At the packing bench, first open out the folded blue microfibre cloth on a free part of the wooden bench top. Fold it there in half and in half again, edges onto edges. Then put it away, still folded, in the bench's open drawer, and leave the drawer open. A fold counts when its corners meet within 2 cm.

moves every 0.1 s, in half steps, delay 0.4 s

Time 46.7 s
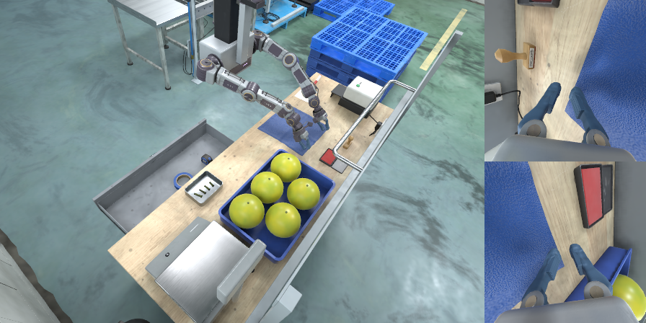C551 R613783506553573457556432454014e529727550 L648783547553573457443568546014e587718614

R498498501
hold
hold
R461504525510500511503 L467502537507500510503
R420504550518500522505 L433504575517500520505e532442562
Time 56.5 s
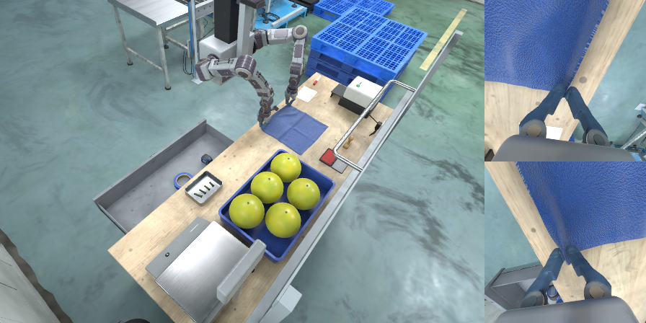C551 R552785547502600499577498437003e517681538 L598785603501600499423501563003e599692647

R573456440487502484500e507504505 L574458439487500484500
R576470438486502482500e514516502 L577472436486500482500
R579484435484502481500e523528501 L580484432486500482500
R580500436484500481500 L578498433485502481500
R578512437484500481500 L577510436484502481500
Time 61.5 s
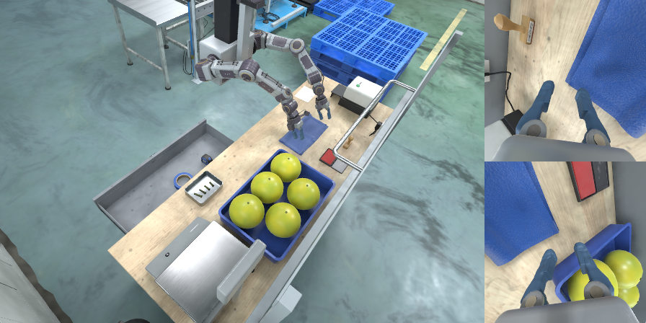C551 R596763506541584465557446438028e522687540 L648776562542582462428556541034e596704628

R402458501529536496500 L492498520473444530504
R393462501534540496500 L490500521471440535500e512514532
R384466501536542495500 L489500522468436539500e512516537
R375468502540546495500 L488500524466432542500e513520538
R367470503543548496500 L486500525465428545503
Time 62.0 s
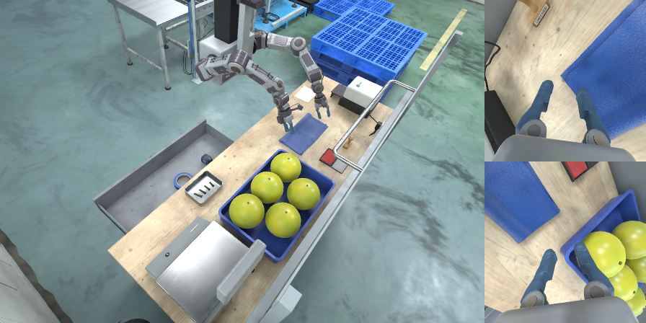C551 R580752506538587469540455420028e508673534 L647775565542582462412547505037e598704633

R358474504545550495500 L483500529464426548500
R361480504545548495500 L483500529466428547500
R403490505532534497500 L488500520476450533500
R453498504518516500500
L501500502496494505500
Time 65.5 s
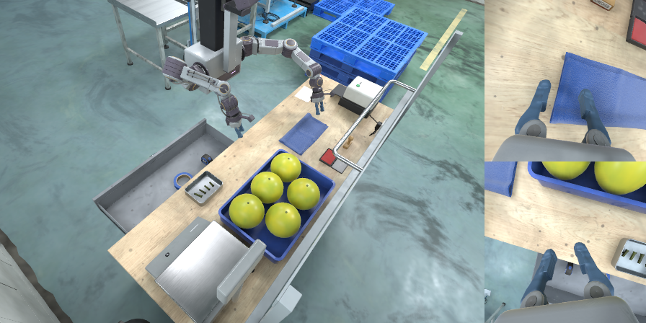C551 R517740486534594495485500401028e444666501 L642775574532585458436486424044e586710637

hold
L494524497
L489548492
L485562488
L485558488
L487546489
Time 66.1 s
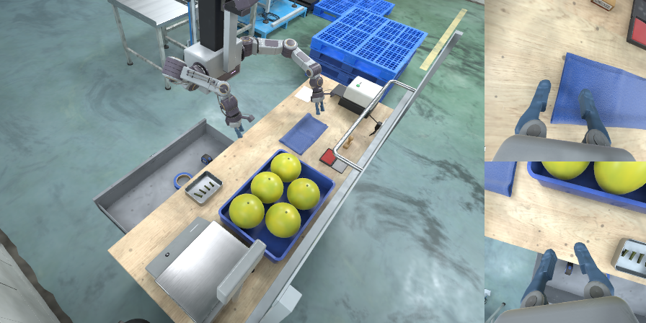C551 R517740486534594495485500401028e444666500 L642775574532585458436486424044e586710637

L488532490500500500489
L491520491
L492510493500500500478
L494504492
L493502490499500498490
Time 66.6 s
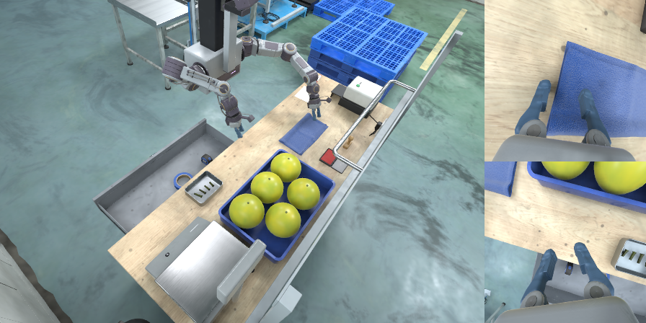C551 R517740486534594495485500401028e444666500 L639787571532585458436486424044e585716635

L494502492500500500490
L495502494500500500490
L495502494500500500490
L495502496500500500490
L496502497500500500494
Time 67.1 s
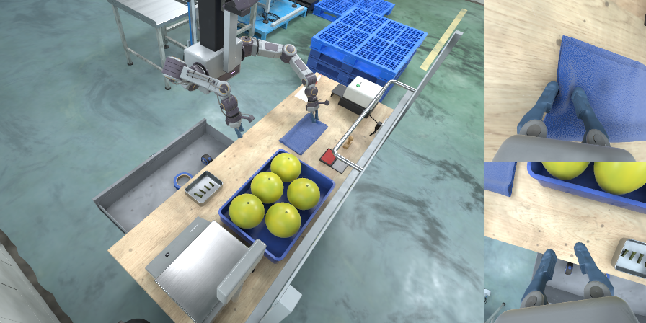C551 R517740486534594495485500401028e444666500 L637790569532585458436486424022e585717634

L497500499500500500494
hold
L500500500
hold
hold
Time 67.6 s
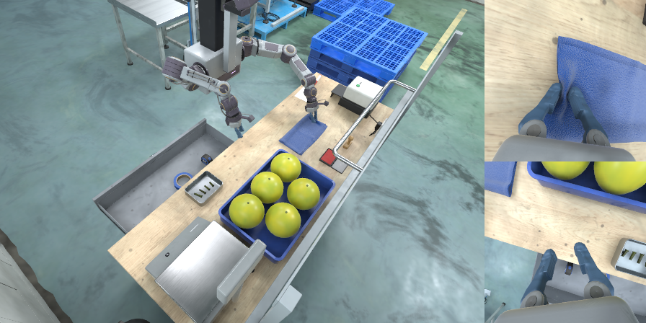C551 R517740486534594495485500401028e444666500 L636790568532585458436486424008e585717633

L500502500500500500490
hold
hold
hold
hold
L491462491504500498500
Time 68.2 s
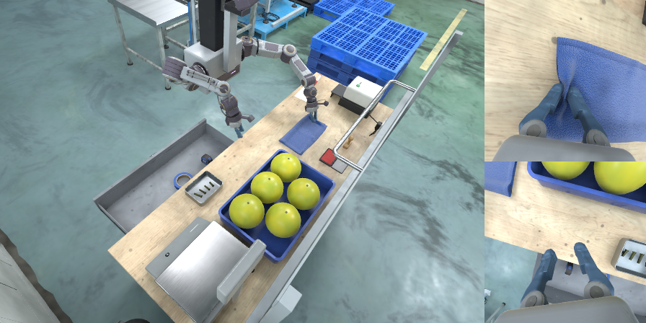C551 R517740486534594495485500401028e444666500 L636790568532585458437486424005e585717633

L482426478506500495500
L469406462509500491500
L458412450512500489500e499454471
L446424438516500487500e496460448
L438434428519500485500e489460427
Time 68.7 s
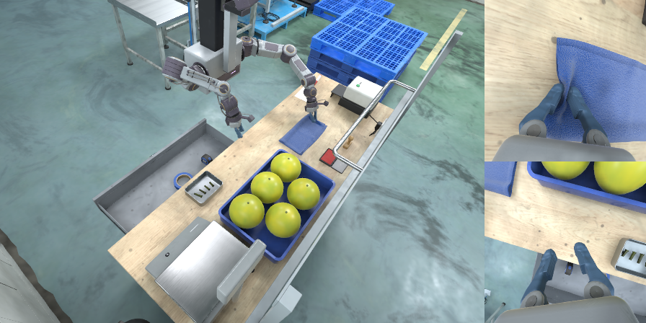C551 R517740486534594495485500401028e444666500 L636788568532585458437487424005e585716634

L431448419520500483500e482464404
L428460413522500482500e470468389
L425478411524500481500e456480376
L423492412524500481500e443492372
L425510415521500480500
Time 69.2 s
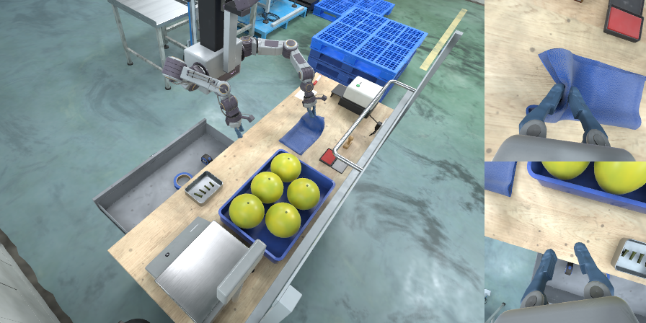C551 R517740486534594495485500401028e444666500 L626770556540585466436499423004e585706627

L430526421519500481500
L438544428518500482500
L447558437515500485500
L456572450511500487500
L467580463509500491500
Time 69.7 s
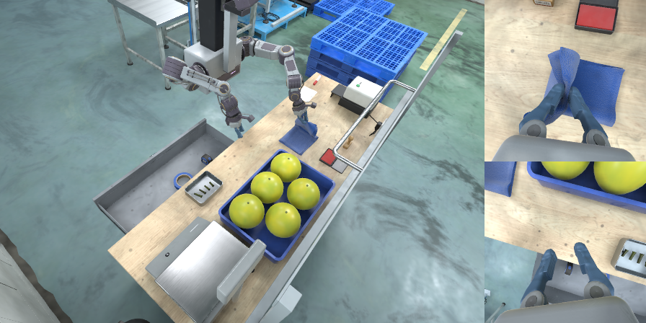C551 R517740486534594494485500401028e444666500 L609765537552583480437521425004e575702600

L479558477
L490528489
hold
hold
hold
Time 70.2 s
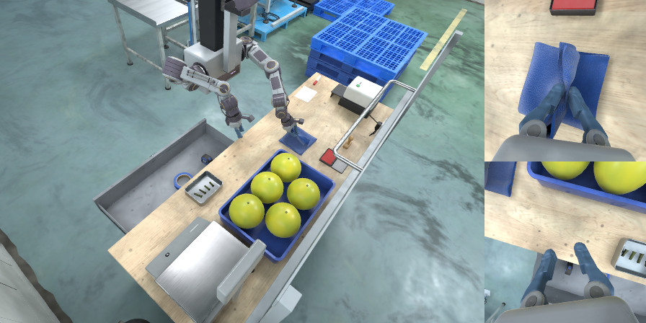C551 R517740486534594494485500401028e444666500 L598779524560579490440536428004e555713579

hold
R510504506504504498503 L493506490
R522508511506510495504 L485510479499502498500
R528510515508512494500 L478508471e451530483
R528510515510512493504 L483506480499500498510e464524487
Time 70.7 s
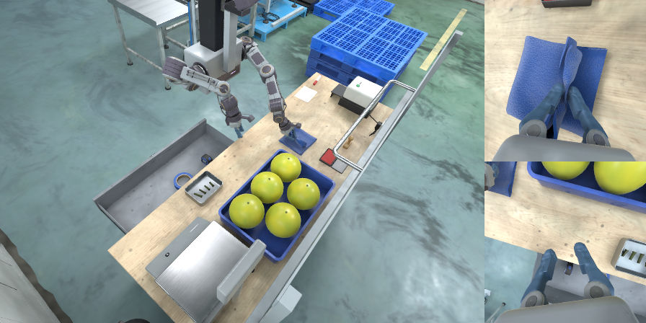C551 R517740486534594495485500401028e444666500 L597782522561579490441537429004e552717577

R529510517510512493500 L494506497502498499509e481514494
R529510517510512493500 L497502499502500499522e495504498
R529510517510512493500 L496496497e499498498
R528508515510512493505 L497492495498500501513e505496504
R529510517510514493500 L492494488493500504500e526494507
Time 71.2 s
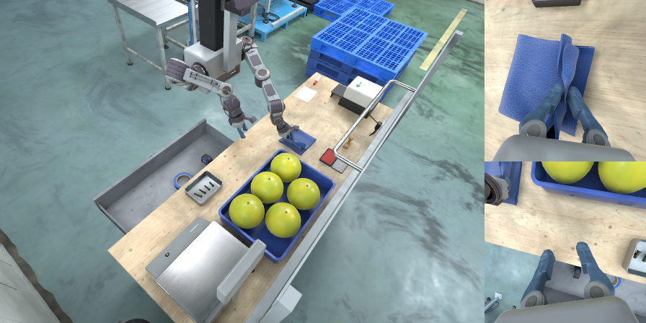C551 R522742488537593497478506403034e446667499 L594784518561579490441537429008e545721574

R529510517510514493500 L486496482484500508500e549494520
R531510516510514493500 L482496478476502515500
R530510514508512494504 L481490476468502521500
R528510515508512494500 L476466483465502525500
R529510517510512493500 L476438497466500526500
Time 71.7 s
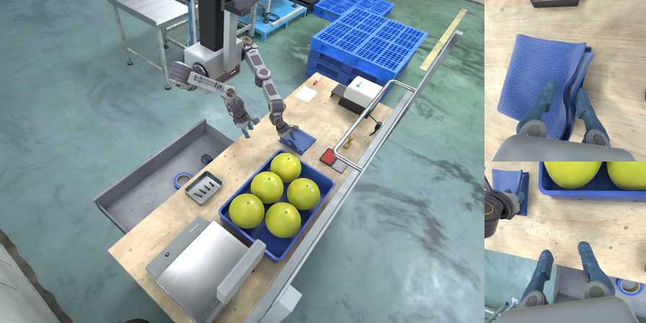C551 R528745492542591500468514406039e450669497 L592783517560579488440535428027e545721575

R529510517510514493500 L482426518478500518500
R529510517510514493504 L493430539489500510500
R528510515510512493500 L504442565e559466557
R529510517510512493500 L518448587e560454573
R530510514509512491500 L526454603e558438587
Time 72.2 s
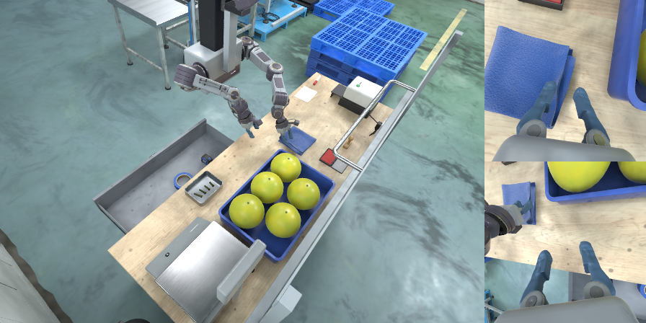C551 R535747495546589501461522411043e455671496 L588777513549582470436510424027e561718584

R531510516509514491504 L531456612e551430595
R528510515508514494500 L531460617505502504500e543426609
R528508515508514494503 L532458619505506506500e530422615
R529510517510512493500 L535460624509512509500e520428627
R529510517510512493500 L537460629513518511500
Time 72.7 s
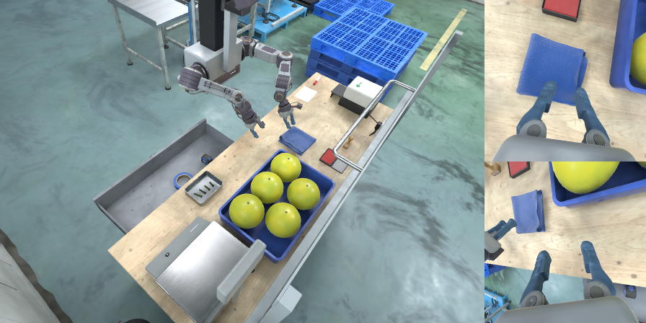C551 R542749499552585503452532418048e460673495 L590762530546582465436504423027e575708599

R529510517510512493500 L541462636515526517500
R531508516508512494504 L547464643517530520500e492486646
R528510515508512494500 L551466651520534521500e476480636
R525510514508512494500 L549468648518534522500e467476614
R519506510506508495500 L533478602513524516500
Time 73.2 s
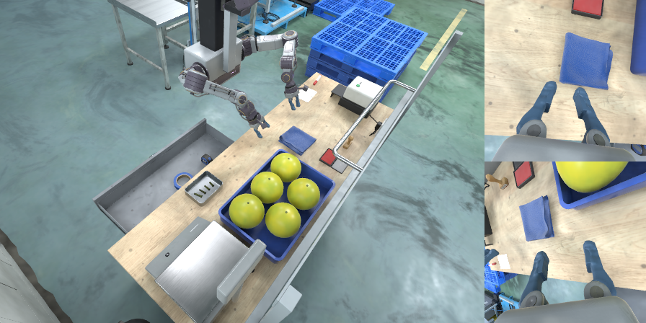C551 R549752503557582503446540426054e465676494 L598752558539586466429504430027e582693627

L515490551
R502500499
hold
hold
L500500500
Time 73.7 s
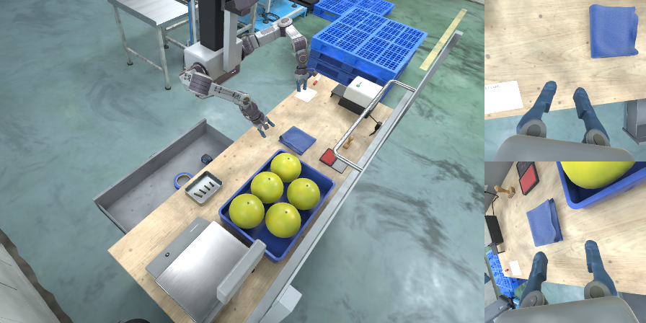C551 R554754506561579503442547433058e470678494 L607745587519593470415500448027e578689655

hold
R513514504504498503497
R537538515512494505500
R558558526520490508495
R567566530523486506500
R568570532524486508500
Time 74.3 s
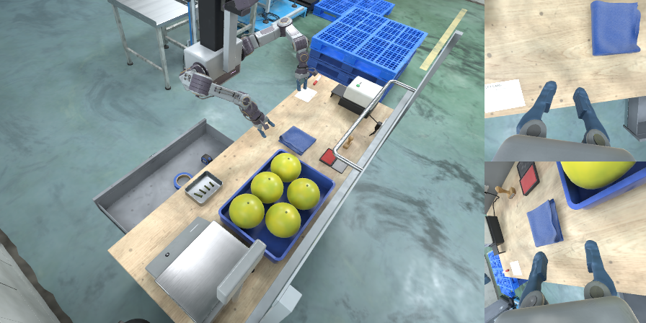C551 R554754506561579503442547433058e470678494 L607745587518594471415500448027e578688655

R568570532524486508500
R554556526519488506500
R532532517
R510512506504498500497
hold
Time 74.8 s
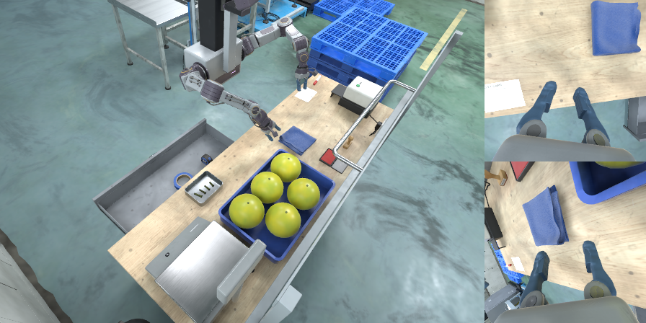C551 R566765511556581519445553436052e484689496 L607745587518594471415500448027e578688655

hold
hold
hold
hold
R539510498495504498496
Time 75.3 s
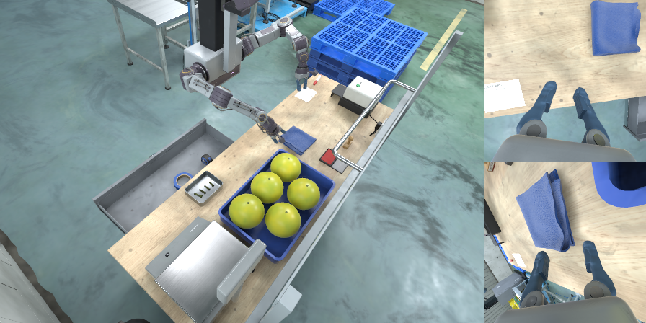C551 R573773514552580529446557438050e492697498 L607745587518594471415500448027e578688655

R574518495489506497491
R593524497487508496500
R586526496488508495495
R566526497491506496500
R549526499494504497500
R532526501
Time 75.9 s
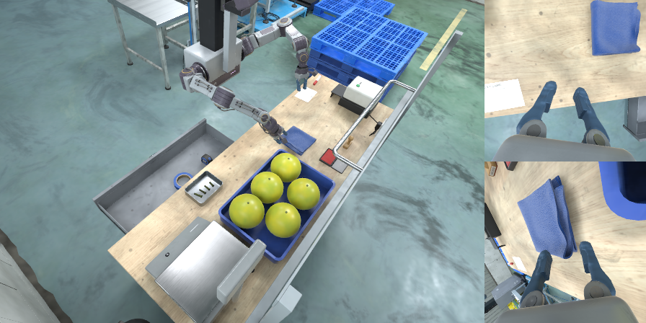C551 R579774514553581526446556437040e496700502 L607745587518594471415500448027e578688655

R519528502496502497500
R512526501
R508522498
R510514497
R512506496
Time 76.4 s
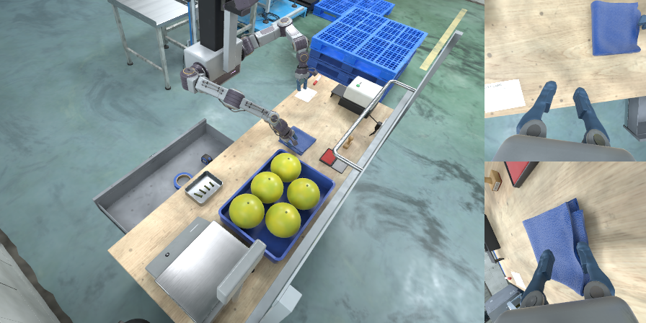C551 R594780513556581519444553436035e507711514 L608745588518594471415500448027e578688655

R513504495
R514500493
R512500494
R509498495
R505492497
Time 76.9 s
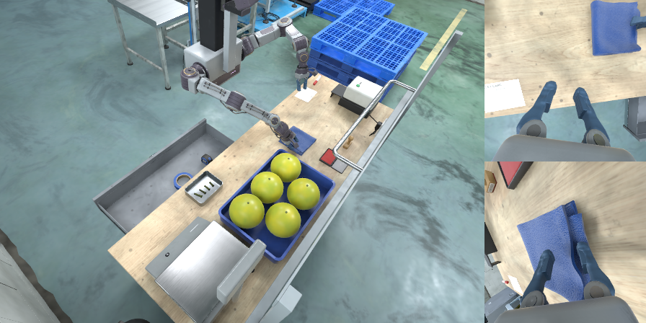C551 R596785513556581518444553436035e509717518 L607745587518594471415500448027e578688655

R503488496
R501488497
R500494500
hold
hold
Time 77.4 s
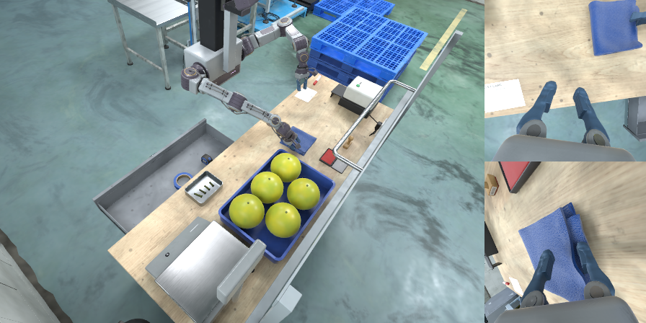C551 R598784512556581518444553436035e510723523 L607745588518594471415500448027e578688655

hold
R496504502472502503497
R493508504444504504494
R491510505431504506500
R490510503437504505491
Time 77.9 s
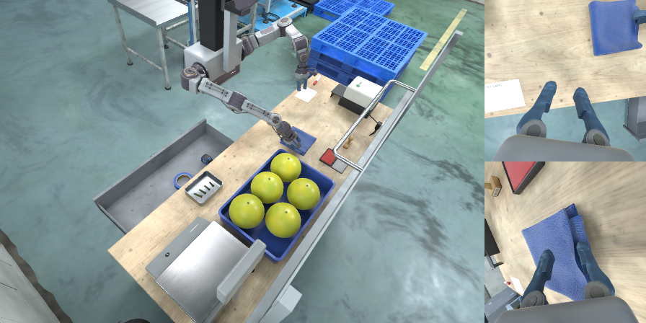C551 R598783512556581518444553436035e510721522 L607745587518594471415500448027e578688655

R492508502453504504500
R496508500468502503500
R498508501483502502500
R501508502492502502493
hold
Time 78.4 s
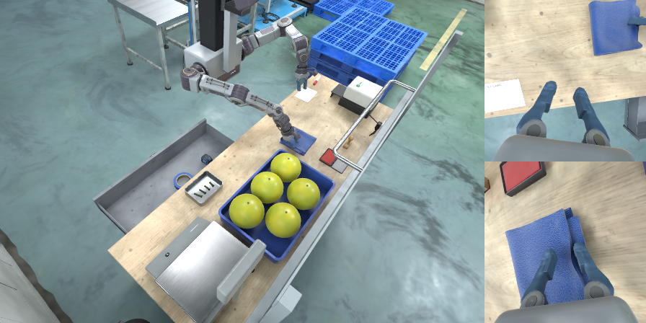C551 R597785512554583484442523422026e513713526 L607745588518594471415500448027e578688655

R502502504500500500490
R503502505
R503502505500500500492
R504502507
R506500508
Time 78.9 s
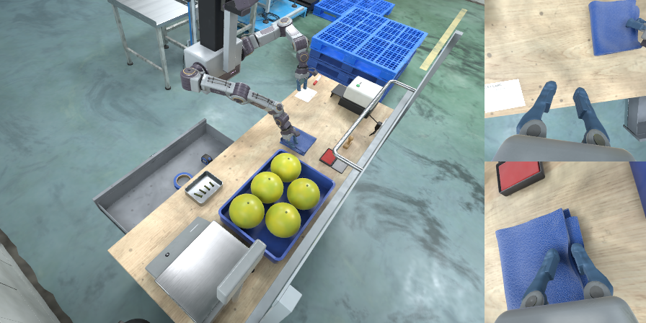C551 R597786512552581475440514421018e514714531 L607745588518594471415500448027e578688655

R510500511499498498495
R507500510500500500500e502522512
R504502507500500500500e499520507
hold
hold
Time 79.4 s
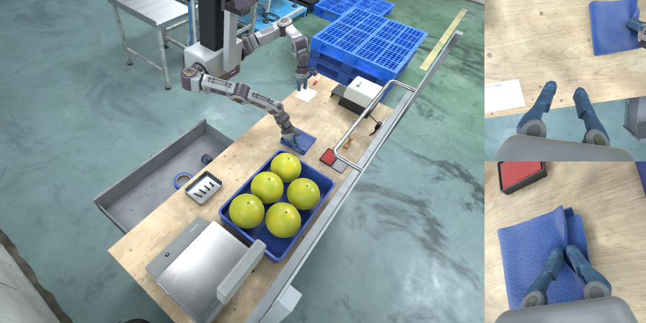C551 R598786514553581475440514421004e514716533 L607745587518594471415500448027e578688655

hold
hold
R496492497
R494486497
R489488497500504500500
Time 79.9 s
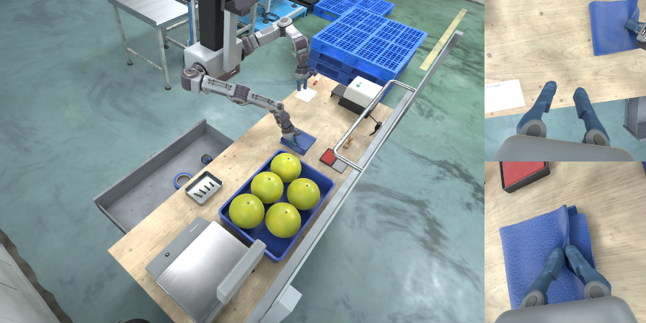C551 R598787515553581475441514421002e514719535 L607745587518594471415500448027e578688655

R487494496500506500500
R484500495500512500500
R481502490500514500500
R486502494500512500500
hold
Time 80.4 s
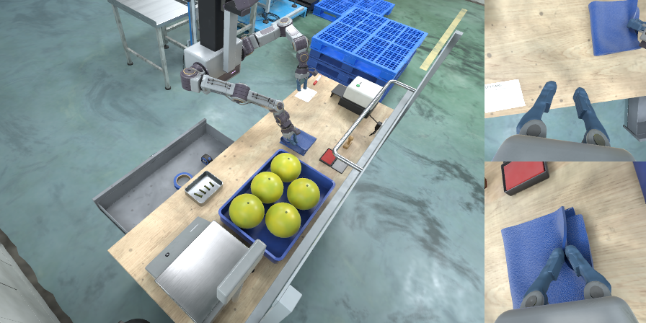C551 R597785514553581474440514421002e514715532 L607745587518594471415500448027e578688655

hold
hold
hold
R498502496
R496504493500500500510
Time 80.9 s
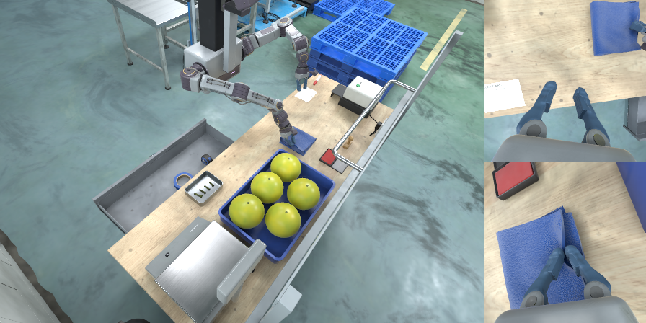C551 R594785513551581470434514426002e514713530 L607745588518594471415500448027e578688655

R494502492
R493500490500500500520
R493496490
R493494490503500501511
R492490488513494500500
R491486487527488500503
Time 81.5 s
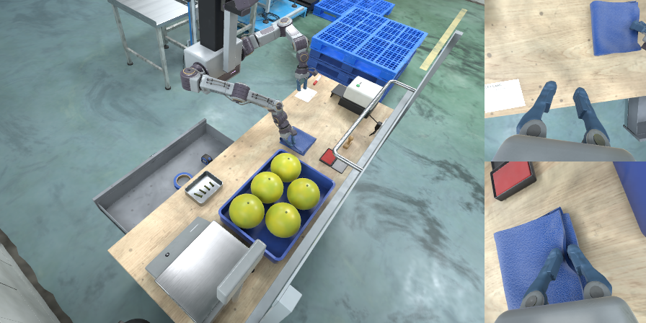C551 R593785512551581470434514426012e513713529 L607745587518594471415500448027e578688655

R492478484548480498500
R492472484562474497500
R495476487550480497500
R496486493526488498500
hold
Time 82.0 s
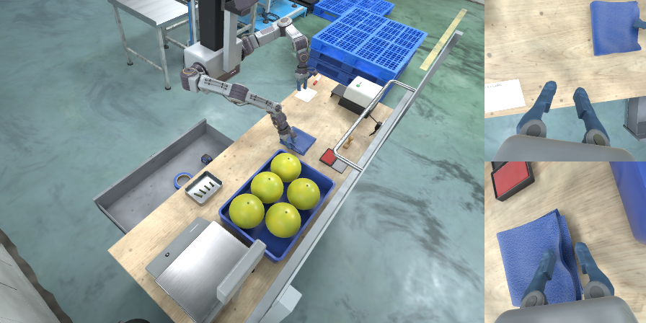C551 R592783510552583481437522425030e511709523 L607745588518594471415500448027e578688655

hold
hold
R515512490501502493500
R530524480501504488500
R535530480500506487500
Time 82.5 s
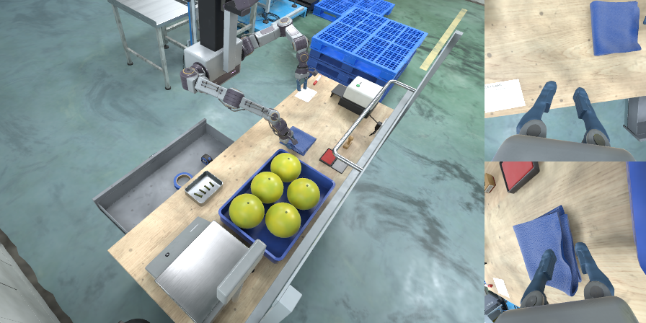C551 R591780508553584509446542427030e506709512 L607745588518594471415500448027e578688655

R528528485501504488500
R521526496
R515522503
R512512510
R511502512
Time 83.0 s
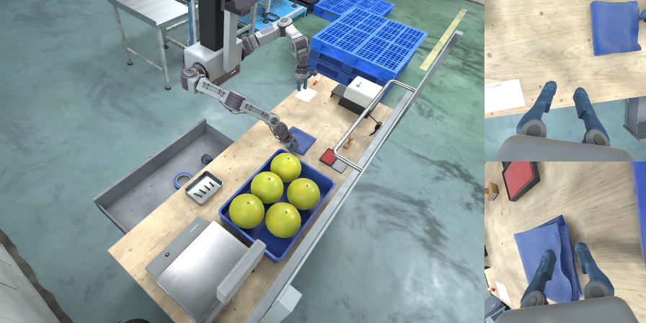C551 R595784505559581508447546429030e507715515 L607745587518594471415500448027e578688655

R510492511
R510488511
R510486511
R510488511
R507494510
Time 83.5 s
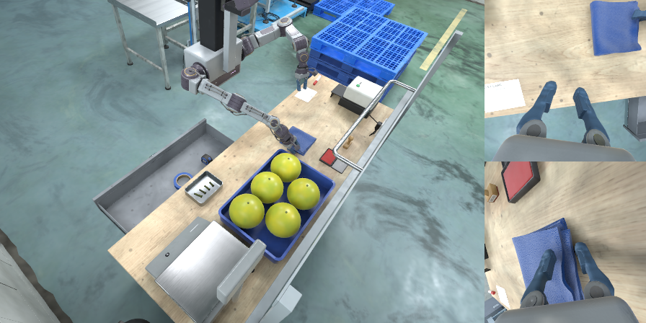C551 R598787506560579508447547429030e509723522 L607745587518594471415500448027e578688655

hold
hold
hold
R501504497477506503497
R501508497454510506500
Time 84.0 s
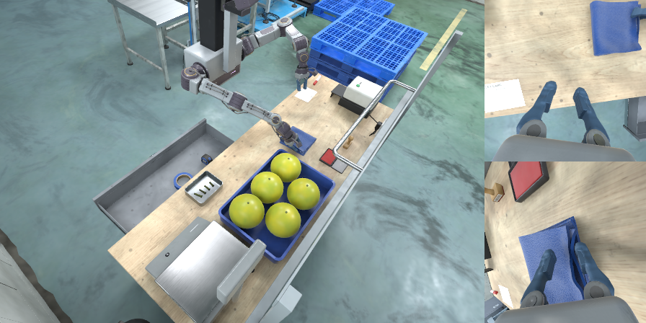C551 R600784509560579508447547429030e511724525 L607745588518594471415500448027e578688655

R500510500447510507500
R498506501455508505489
R499504498472506503500
R499502498487504500486
R500504500
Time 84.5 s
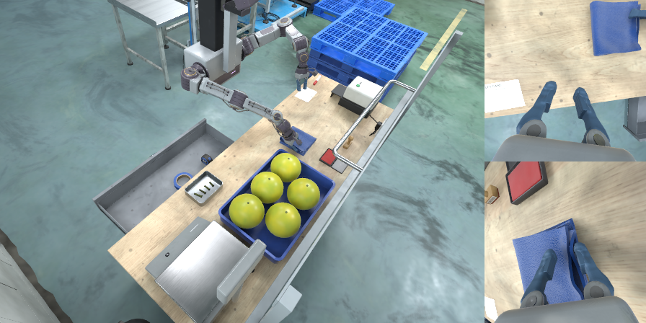C551 R601785508559580493444534424027e512722526 L607745587518594471415500448027e578688655

R499504498500500500494
hold
R499502498
hold
hold
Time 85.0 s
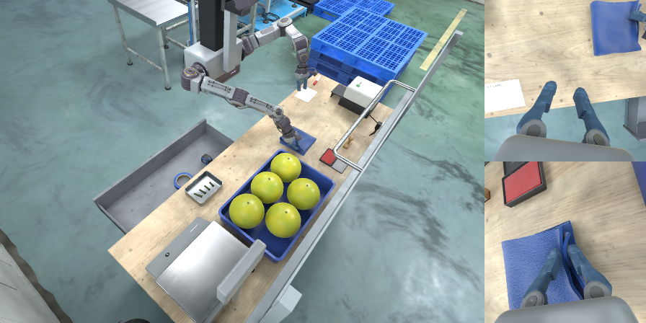C551 R600787508557579478441521422007e513722532 L607745587518594471415500448027e578688655

R499492498
R503484496
R506484495498498501500
R509492495500496500500e500516513
R513498495499492498500e497526511
R512502498500490500500e497522506
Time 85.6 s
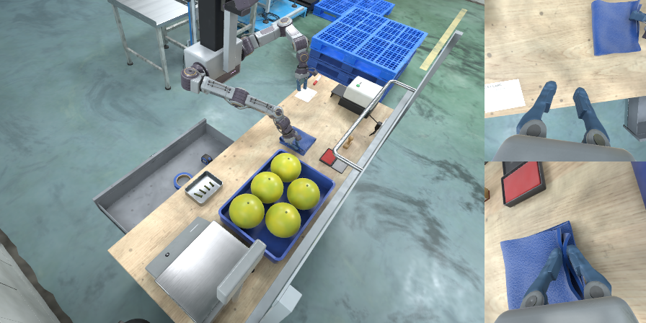C551 R600786508557579478441521422005e513722531 L607745588518594471415500448027e578688655

Re497514504
R503502501501496502500
hold
R500500500500498500500
hold
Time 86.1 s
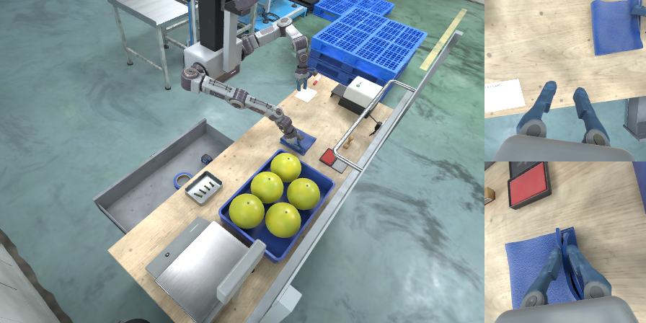C551 R603785507558579481445521419005e513725533 L607745587518594471415500448027e578688655

hold
hold
R499504498
R498508496500500500507
hold
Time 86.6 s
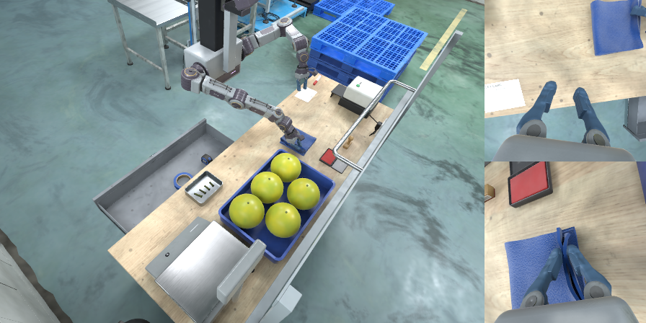C551 R603785507558579482446521418005e513726533 L607745587518594471415500448027e578688655

R500502496500500500519
R497498490e503478487
R492496488502500499520e505454475
R482488491512500501500e499430458
R470480499526498502511
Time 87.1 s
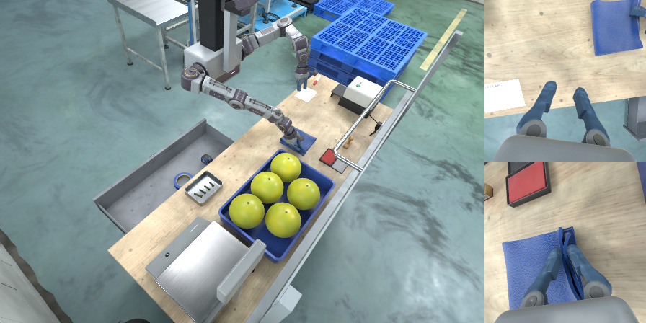C551 R602786507558579482446521418009e512727533 L607745588518594471415500448027e578688655

R457470509547496505500
R449464515561494505500
R462468513549494504500
hold
hold
